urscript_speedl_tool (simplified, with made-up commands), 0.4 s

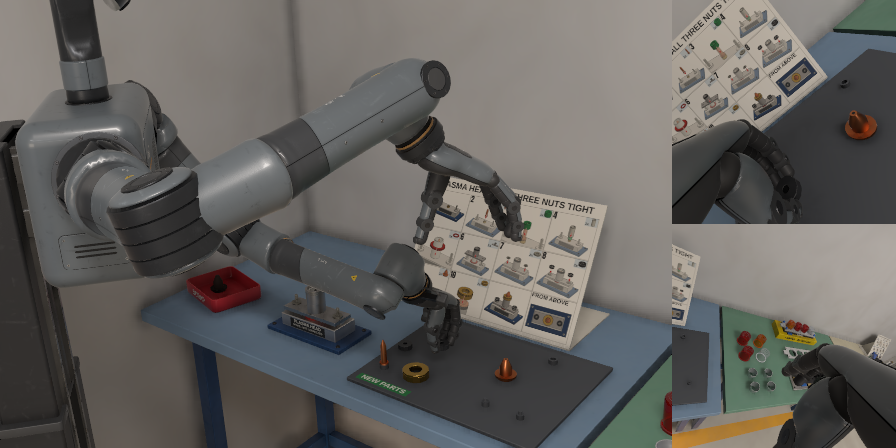R 145 414 1038, 0 100 0, 99 0 16, 96, tips 17 -13 122, 29 106 123, 6 107 125, -18 107 121. L 153 794 1419, -1 100 1, -65 0 -76, 21, tips 17 -27 123, 25 -66 124, 6 -64 125, -14 -42 57. Camera 853, -2 35 93, 100 7 0

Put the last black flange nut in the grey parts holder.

right: speedl(in_tool([0.000, 0.000, 0.000, 0.00, 0.00, 0.00]), a=5)
right: rq_move(0)
right: set_thumb([0.000, 0.000, 0.000])
right: set_index([0.000, 0.000, 0.000])
right: set_middle([0.000, 0.000, 0.000])
right: set_ring([0.000, 0.000, 0.000])
left: speedl(in_tool([0.050, -0.004, 0.095, 0.00, 0.00, 0.00]), a=5)
left: rq_move(237)
left: set_thumb([0.000, 0.000, 0.000])
left: set_index([0.000, 0.000, 0.000])
left: set_middle([0.000, 0.000, 0.000])
left: set_ring([0.000, 0.000, 0.000])
